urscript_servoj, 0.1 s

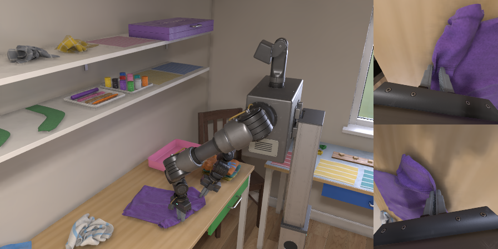R joints 39 26 -105 90 -5 -52 -1, 408 -114 28, 44 17 -88, -82 -32 -47, 3. L joints 54 11 -109 65 -49 -19 30, 438 107 16, -1 -7 -100, 93 -37 2, 18. Torso joints 944. Base. Camera -166 1439 1152, 37 -85 -38, -91 -41 2
servoj([0.6726, 0.4617, -1.8277, 1.5743, -0.0831, -0.9111, -0.0208]) # right
rq_move(248) # right
servoj([0.9434, 0.1908, -1.8995, 1.1415, -0.8480, -0.3326, 0.5222]) # left
rq_move(214) # left
set_torso([0.944])
set_base([0.000, 0.000, 0.0000])

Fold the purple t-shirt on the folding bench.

servoj([0.6727, 0.4614, -1.8252, 1.5739, -0.0882, -0.9108, -0.0188]) # right
rq_move(245) # right
servoj([0.9406, 0.1834, -1.9008, 1.1239, -0.8419, -0.3271, 0.5142]) # left
rq_move(228) # left
